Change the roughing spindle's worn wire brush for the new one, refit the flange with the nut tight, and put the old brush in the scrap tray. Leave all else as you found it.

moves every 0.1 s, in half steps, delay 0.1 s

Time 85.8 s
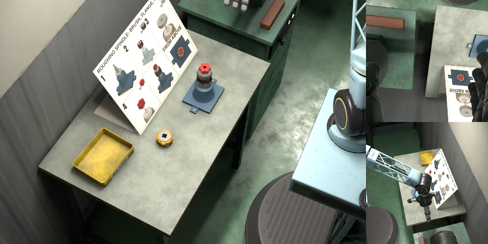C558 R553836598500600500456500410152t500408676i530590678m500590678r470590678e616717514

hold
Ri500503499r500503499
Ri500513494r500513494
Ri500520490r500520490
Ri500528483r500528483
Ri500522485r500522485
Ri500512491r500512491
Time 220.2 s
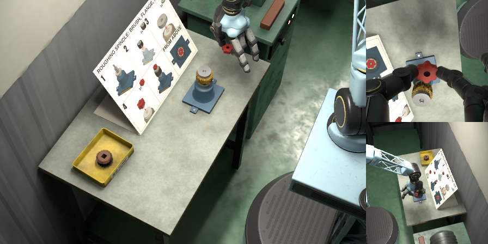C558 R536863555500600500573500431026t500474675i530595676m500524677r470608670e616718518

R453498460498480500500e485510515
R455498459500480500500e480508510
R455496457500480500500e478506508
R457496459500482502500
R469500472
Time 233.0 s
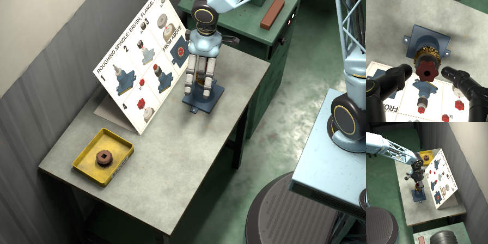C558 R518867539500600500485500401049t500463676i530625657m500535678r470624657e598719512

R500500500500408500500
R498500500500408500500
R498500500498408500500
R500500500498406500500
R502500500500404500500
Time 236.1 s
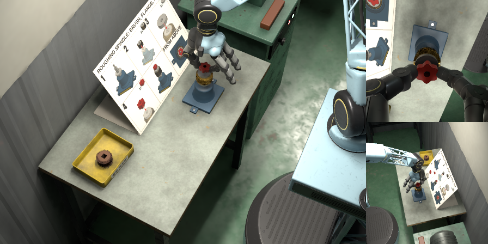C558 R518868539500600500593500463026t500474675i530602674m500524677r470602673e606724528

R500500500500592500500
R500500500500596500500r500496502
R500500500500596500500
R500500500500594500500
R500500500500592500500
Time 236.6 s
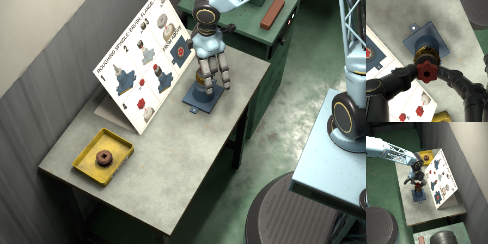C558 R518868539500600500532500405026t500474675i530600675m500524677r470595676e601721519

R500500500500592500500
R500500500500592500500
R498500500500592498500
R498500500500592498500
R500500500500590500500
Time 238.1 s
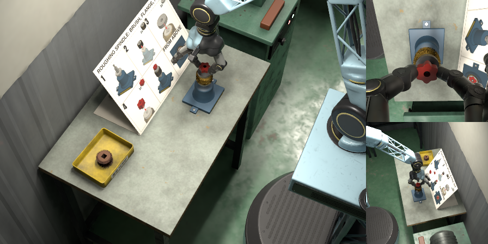C558 R518868538500600500421500561026t500474675i530600675m500524677r470594677e591718500

R502498500500586498500
R502498500500588498500
R502498500500588500500e496500489
R502498500500588500500
R502498500500588500500
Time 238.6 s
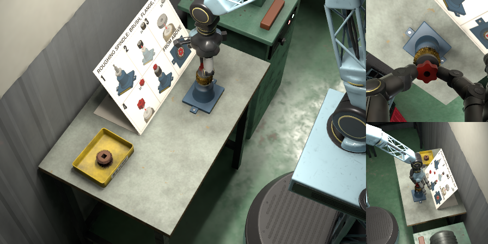C558 R517868539500600500492500600026t500474675i530600675m500524677r470594677e588718496

R502498500500588500500
R502498500500588500500
R502498500500588498500
R502498498500588498500
R502498498500588500500
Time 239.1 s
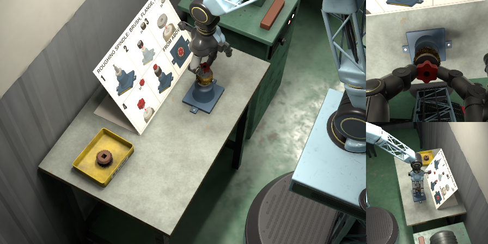C558 R517868539500600500568500573026t500474675i530600675m500523677r470594677e586718492

R502498498500586500500
R500496498500586500500
R500496498500588500500
R500496498500588500500
R500496498500568498500
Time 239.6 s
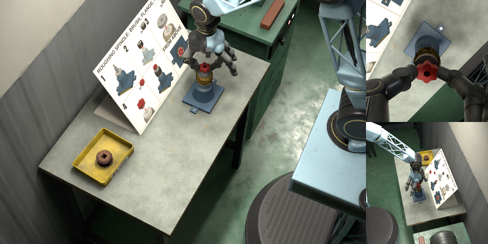C558 R518868539500600500600500498026t500474675i530600675m500523677r470594677e583718488

R500496498500532500500
R500496498500508500500
hold
hold
Rt500513496m500480493
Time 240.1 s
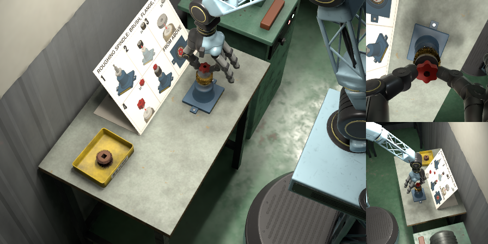C558 R518868539500600500597500475026t500474675i530600675m500523677r470594677e582718486

Rt500499500m500499500
Rm500501500
hold
Rt500500499m500500499
Rt500499500m500500499
Rt500496500i500502499m500504500r500502499
Rt500490500i500513492m500510500r500516491
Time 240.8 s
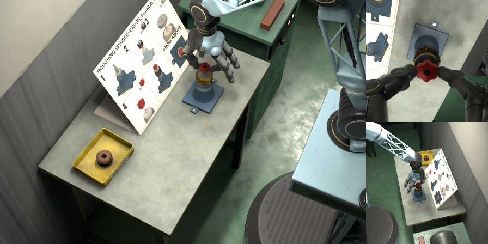C558 R518867539500600500597500476032t500471675i530600675m500526677r470594677e582718486

Ri500518488r500517491
Rt500495500i500517488m500506500r500516490
Ri500512491r500516489
Ri500508493r500513490
R500500500500492500500i500505495r500509492
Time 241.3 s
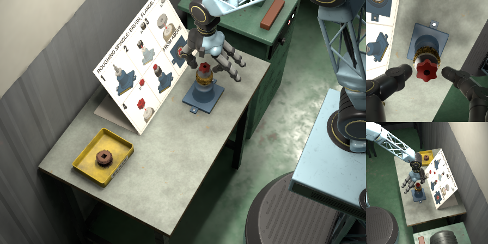C558 R518867539500600500597500476049t500463676i530621661m500535678r470618663e582718486

R500500500500476500500
R500500502500454500500i500503497r500505496
R500500502500430500500i500503497r500503497
R500500500500416500500i500506495e514496521
R502500500500410500500r500505496
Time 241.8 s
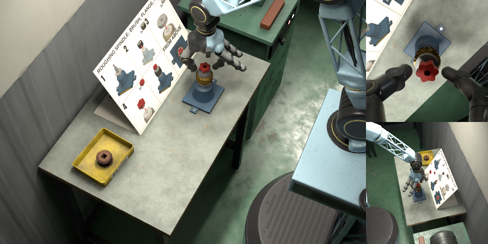C558 R517868539500600500598500518049t500463676i530618663m500535678r470620661e583718488

R502500500500410500500i500505496r500505496
R500502498500410502500i500503497
R500500498500410502500r500503497
R500498502500412500500
R500498502500414500500
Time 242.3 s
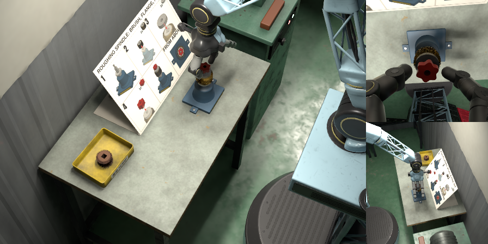C558 R518868538500600500551500586049t500463676i530624657m500535678r470624658e586717492

R500500500500414500500
R500500500500412500500
R500500500500412500500
R500500500500412500500
R500500500500410500500
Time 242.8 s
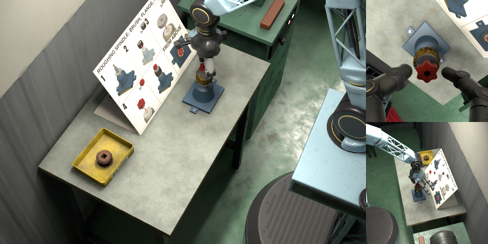C558 R518868539500600500471500596049t500463676i530625657m500535678r470625657e589717496

R500500500498410500500
R500500500498412500500
R502500500500412500500
R502500500500410500500
R500500500500410500500
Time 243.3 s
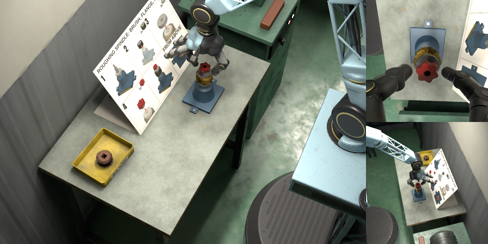C558 R518868538500600500409500541049t500463676i530625657m500535678r470625657e591718500

R500500502500410500500e514502523
R500500500500412500500
R502500500500412500500
R500500500500410500500
R500498500500410500500
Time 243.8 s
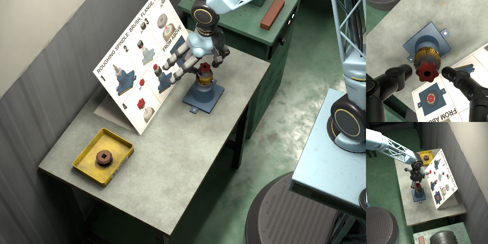C558 R518868539500600500409500458049t500463676i530625657m500535678r470625657e594718506

R500500502500412500500
R500500500500412500500
R500500500500410500500
R500500500500410500500
R500500500500410500500
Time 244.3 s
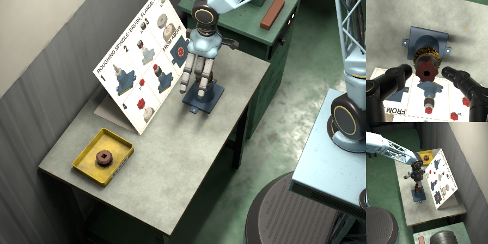C558 R518868539500600500472500404049t500463676i530625657m500535678r470625657e597719511

R500500500500410500500
R500500500500410500500e518510536
R500500500500408500500
R500500502500406500500
R500500500500406500500
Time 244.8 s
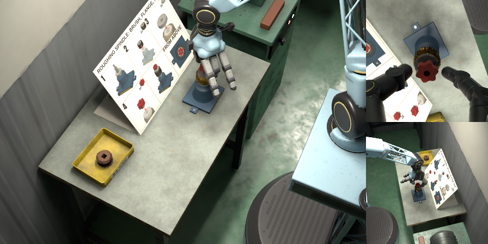C558 R518868539500600500556500417049t500463676i530625657m500535678r470625657e602721519

R500500500500406500500
R500500502500406500500
R500500500500436500500
R500500500500476500500
hold
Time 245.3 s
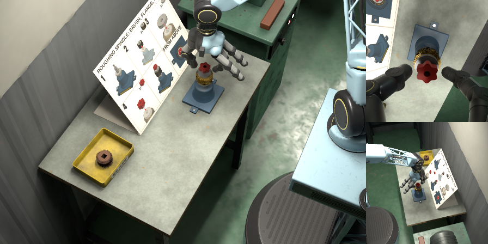C558 R518868539500600500597500476049t500463676i530625657m500535678r470625657e607725529

hold
Rt500504500m500496500
hold
Rt500504500m500496500
Rt500504500m500496500
Rt500504500m500496500
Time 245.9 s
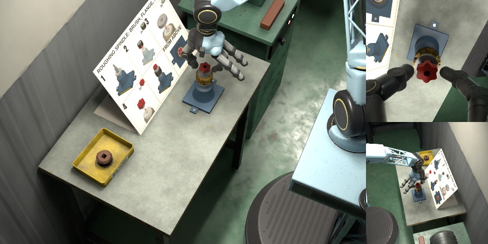C558 R518868539500600500597500476042t500466676i530625657m500532678r470625657e607725529

Rt500504500m500496500
Rt500504500m500496500
Rt500504500m500496500
Rt500504500m500496500
Rt500499500m500500501
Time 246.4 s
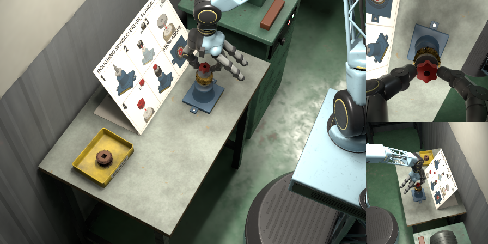C558 R518868539500600500597500476031t500472676i530625657m500526678r470625657e607725529

Rt500506498i500498502m500489497r500498502
Rt500516494i500493506m500475490r500493506
Rt500525490i500493506m500463482r500493506
Ri500492506r500492506
Rt500524491i500492506m500464483r500492506
Ri500492506r500492506
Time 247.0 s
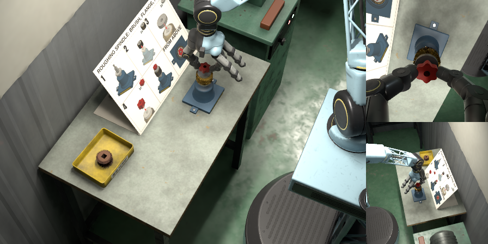C558 R518868539500600500597500476026t500474675i530616664m500524677r470616664e606725529

Ri500492505r500492505
Ri500492505r500492505
Ri500492505r500492505
Ri500492505r500492505
Ri500492504r500492504
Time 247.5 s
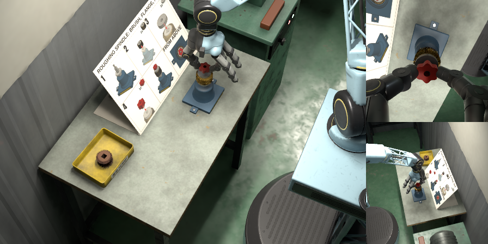C558 R518868539500600500597500476026t500474675i530605672m500524677r470605672e606725529

hold
hold
R500498500500514500500i500496502r500496502e504502503
R500500500500534500500
R502500500500562500500
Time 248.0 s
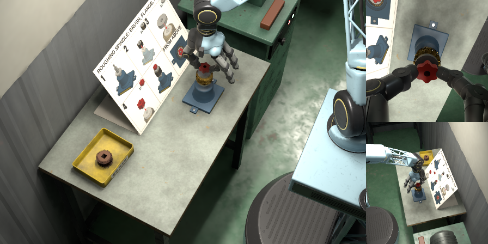C558 R518868539500600500595500468026t500474675i530596676m500524677r470596676e607725530

R500500498500586500500
R500500500500596500500
R500500500500596500500
R500500500500594500500
R500500500500592500500
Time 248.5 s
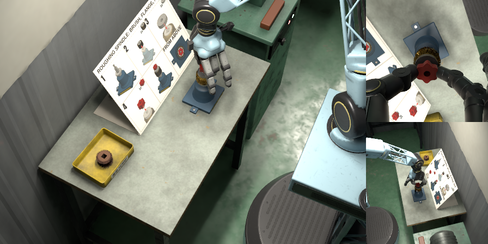C558 R518868539500600500542500409026t500474675i530594677m500524677r470594677e602722521

R500500500500592500500
R500500500500592500500
R500500500500592500500
R500500500500592500500
R500500500500592500500
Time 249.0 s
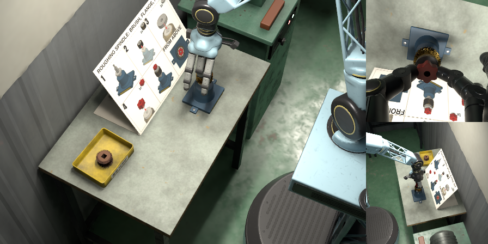C558 R518868539500600500457500410026t500474675i530594677m500524677r470594677e598720512

R500500500500592498500
R500498500500592498500
R500498500500590500500
R502498500502588500500
R502498500500588500500
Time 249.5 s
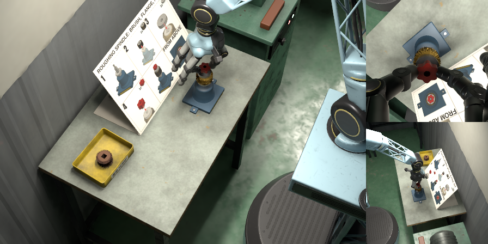C558 R518868539500600500403500474026t500475675i530594677m500524677r470594677e594718506

R500498500500588500500
R500498500500588500500
R500498500500588500500
R502498500500588500500
R500498500500586500500
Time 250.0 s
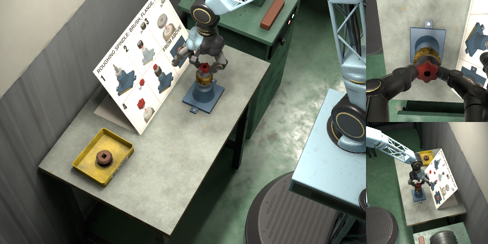C558 R518868538500600500416500554026t500475675i530594677m500524677r470594677e592718501

R500498500500586498500e494498491
R502498500500588500500
R502498500500588500500
R502498500500588500500
R502498500500588500500
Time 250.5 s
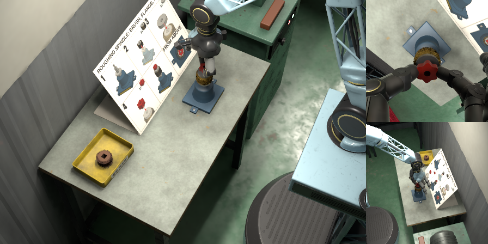C558 R517868538500600500483500599026t500474675i530594677m500524677r470594677e589718497

R502498500500588500500
R502498500500588500500
R502498500500588500500
R502498500500588500500
R502498500500588498500
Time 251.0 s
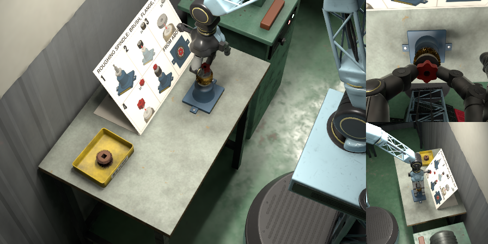C558 R517868539500600500562500578026t500474675i530594677m500524677r470594677e587718493

R502498498500588498500
R502498498500588500500
R502498498500588500500
R502498498500588500500
R502498498500580500500
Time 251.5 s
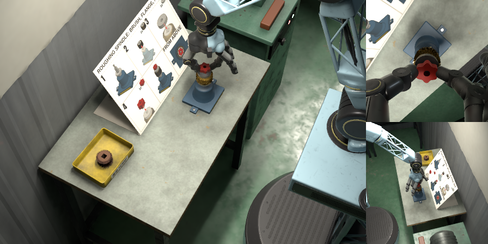C558 R518868539500600500600500506026t500474675i530594677m500523677r470594677e584718489

R502498498500550500500
hold
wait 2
Rt500512496m500481493
Rt500499500m500499500
Rm500501500
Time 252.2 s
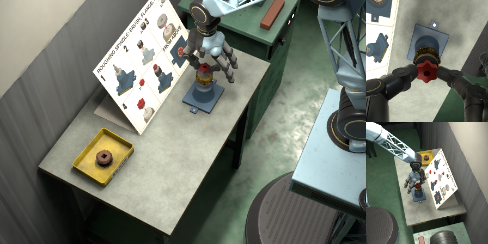C558 R518868539500600500597500476027t500474675i530594677m500524677r470594677e582718486

R500498500500500500500
Rt500500499m500501500
hold
Rt500496500i500502499m500505500r500502499
Rt500491500i500516491m500510500r500516491
Rt500491500i500517491m500509500r500517491
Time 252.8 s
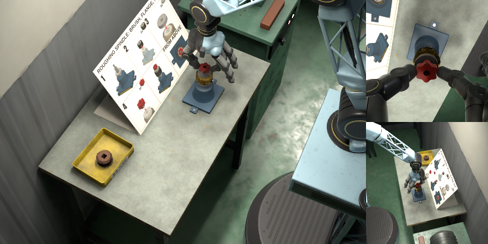C558 R518868539500600500597500476033t500470675i530594677m500527678r470594677e582718486

Rt500494500i500516490m500505500r500516490
Ri500516489r500516489
Ri500513490r500513490
R500500500500492500500i500510492r500509492
R500500500500476500500
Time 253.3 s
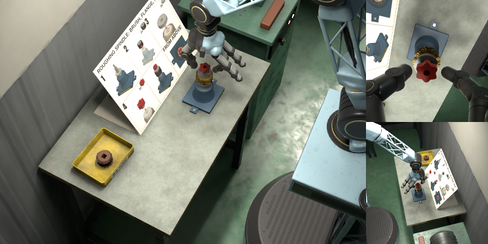C558 R518868539500600500597500476049t500463675i530621661m500535678r470621660e582718486

R500500500500454500500i500503497r500505496
R500500500500430500500r500505496
R502500500500414500500
R500500500500410500500i500503497e514498523
R500500500500410500500i500504496
